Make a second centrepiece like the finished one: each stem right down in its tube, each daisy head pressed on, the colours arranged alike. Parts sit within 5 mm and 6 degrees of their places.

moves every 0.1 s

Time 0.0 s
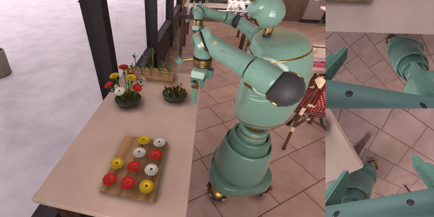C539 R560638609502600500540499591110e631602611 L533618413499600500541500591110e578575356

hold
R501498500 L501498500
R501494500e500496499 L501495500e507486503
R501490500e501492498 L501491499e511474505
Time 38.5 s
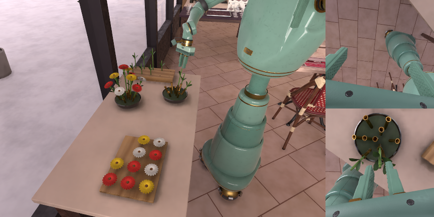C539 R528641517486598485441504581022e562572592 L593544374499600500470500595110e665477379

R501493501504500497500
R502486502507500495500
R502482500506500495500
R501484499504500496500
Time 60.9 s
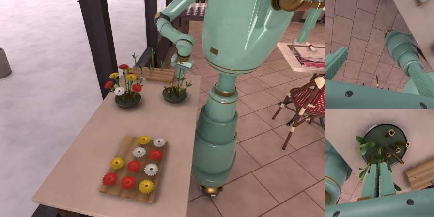C539 R524646493493597523409485538005e498583548 L571544375500600500452500588110e641477393

R499509502e507507505
R500505501499500500517
R500502501
hold
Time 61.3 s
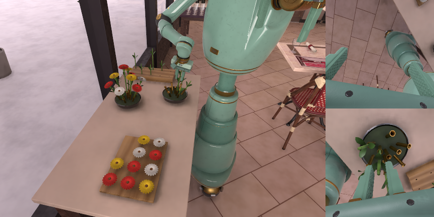C539 R523648494493597522409485538022e500585550 L571544375500600500452500588110e641477393

hold
R500499499
R500495499
R501489499
R501483498
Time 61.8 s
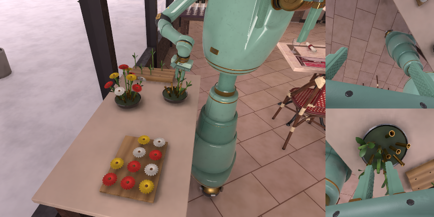C539 R523646493493597522409485538022e499584550 L571544375500600500452500588110e641477393

R501481497
R501487498
hold
hold
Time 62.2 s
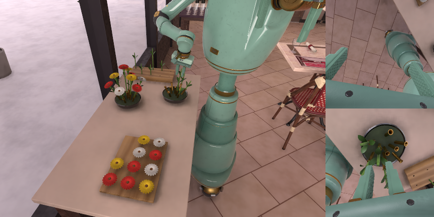C539 R524641492493597522409485538022e497582548 L571544375500600500453500588110e641477393

R500500500
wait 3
R500500499
hold
hold
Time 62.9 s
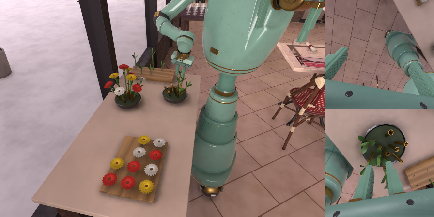C539 R524641492493597522409485538022e497582548 L571544375500600500452500588110e641477393

hold
R498493506
R495487515
R487488529498499500500
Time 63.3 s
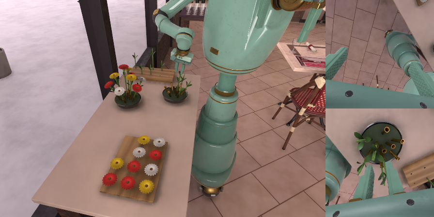C539 R522638496493597521409485538022e495580550 L571544375500600500452500588110e641477393

R479493543497497499500
R475496552497497498500e506485568
R474497554497497498500e512480569
R475498553497497499500
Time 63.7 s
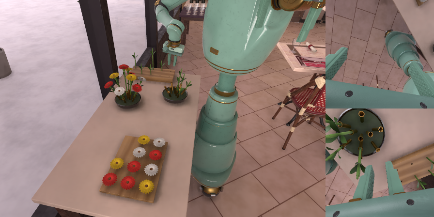C539 R512636517495599516407489535022e497573576 L571544376499600500453500588110e641477393

R476499552497497499500
R477500550497497499500
R477499550497497499500
R477497551497497498500
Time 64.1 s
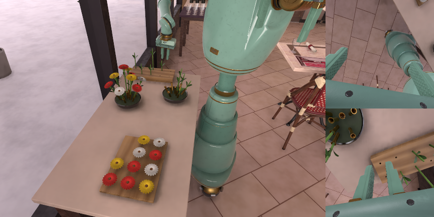C539 R502636538496599511405492531022e505559599 L571544375499600500452500588110e641477393

R476496551497497498500
R476496551497497499500
R475497551497497499500
R476496551497497499500
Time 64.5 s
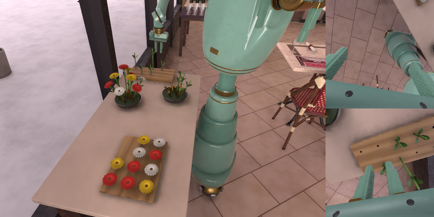C539 R492634560498600507404496528022e514541612 L571544375499600500452500588110e641477393

R476495551496497499500
R476496550496497499500
R478499547497497499500
R484506534499498499500
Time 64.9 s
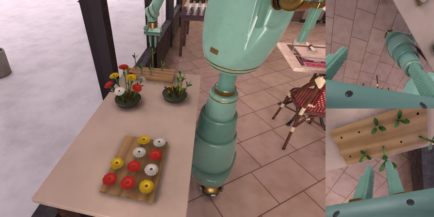C539 R482633580499600502403499524022e521530616 L571544375499600500452500588110e641477393

R491512520
R496510508
hold
hold
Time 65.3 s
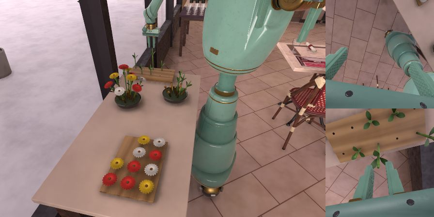C539 R481637583499600502403499524022e520531616 L571544375500600500453500588110e641477393

hold
R502507500
R502514501500500500494
R502518501
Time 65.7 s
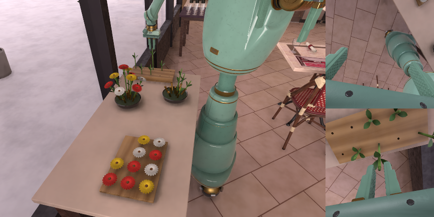C539 R481640583500600502403499524016e519533615 L571544375500600500453500588110e641477393

R502516501
R502510500
R501503500
hold
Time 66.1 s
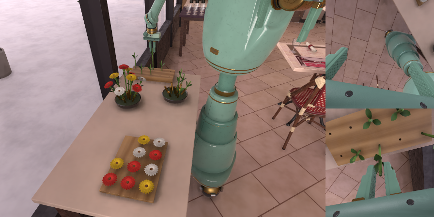C539 R482644584499600502403499524016e518536614 L571544375500600500452500588110e641477393

R500499501500500500484
R500500500
hold
hold
R500500500
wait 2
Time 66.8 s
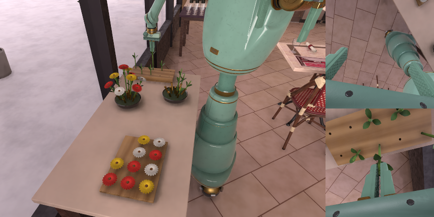C539 R482644584500600502403499524005e518536615 L571544375500600500452500588110e641477393

R500494500
R500488500
R500480501
R502475499
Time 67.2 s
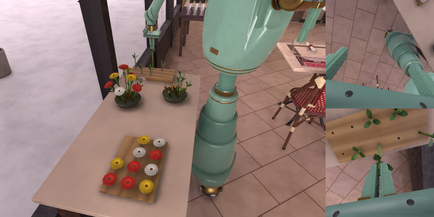C539 R482638584499600502403499524005e519533615 L571544375500600500452500588110e641477393

R506473489500501500500
R510476476500503500500
R516483465500504500500
R521489456500506500500
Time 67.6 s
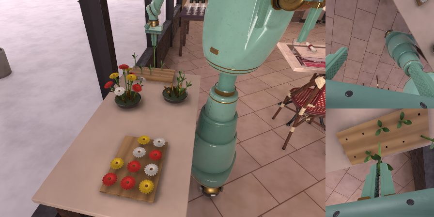C539 R487629573499600502404498528005e521528616 L571544375500600500452500588110e641477393

R523492452500506499500
R524492451499507499500
R524493451499507500500
R524494453500507500500
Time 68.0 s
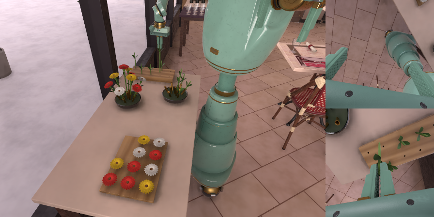C539 R497626552499600502407499537005e517536614 L571544375500600500452500588110e641477393

R525493453500507500500
R525491453500507500500e479532481
R525491452500507500500
R525491452500506499500
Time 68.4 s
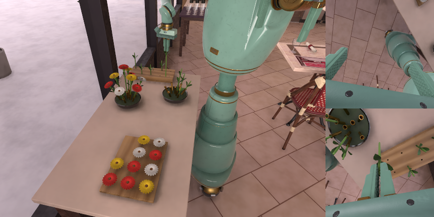C539 R507623533499600502411498546005e508550605 L571544375500600499453500588110e641477393

R525492450500506499500
R523491449499507500500
R521493452499507500500
R520497458500505500500
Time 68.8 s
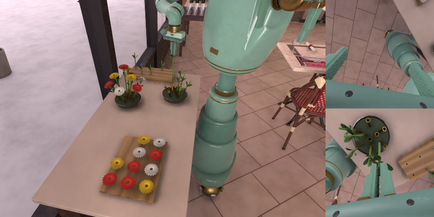C539 R516620512500600502416499554005e498564586 L571544375500600499452500588110e641477393

R515504471500503500500
R509509484
R504507494
hold
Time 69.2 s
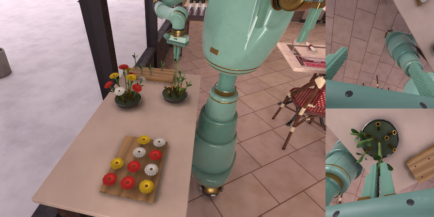C539 R519622506500600502417499555005e495570575 L571544375500600500453500588110e641477393

R500500501
hold
R500500500
hold
R500503500
